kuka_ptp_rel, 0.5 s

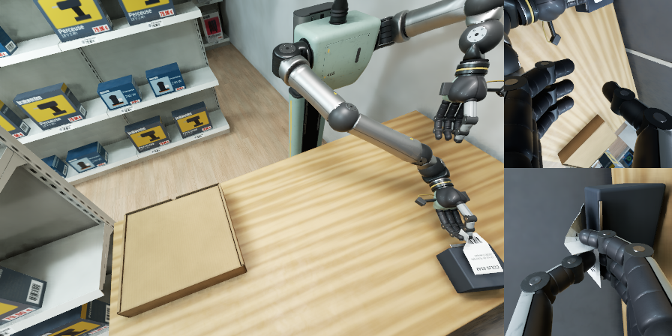R joints 78 -4 -111 49 -20 -67 -49, 840 -8 100, 94 -29 -20, -20 5 -98, 0, tips 0 -1 141, 23 1 145, 0 10 148, -23 17 151. L joints 119 20 -93 87 -69 6 -52, 657 -20 351, 47 -32 -82, 67 -47 57, 30, tips 0 25 145, 23 -23 146, 0 -23 146, -23 -23 146. Torso joints 695. Base. Camera 928 -635 805, -65 14 -74, 33 93 -12

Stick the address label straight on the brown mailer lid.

R: PTP_REL {A1 0.58, A2 1.31, A3 3.88, A4 1.65, A5 -3.00, A6 0.65, A7 -0.75}
R: SET_index({index_x 0.0, index_y 1.8, index_z 0.3})
R: SET_middle({middle_x 0.0, middle_y 1.2, middle_z 0.7})
R: SET_ring({ring_x 0.0, ring_y -4.4, ring_z -3.4})
L: PTP_REL {A1 0.03, A2 0.04, A3 0.03, A4 0.12, A5 -0.02, A6 -0.03, A7 0.07}
L: GRIP(29.8)
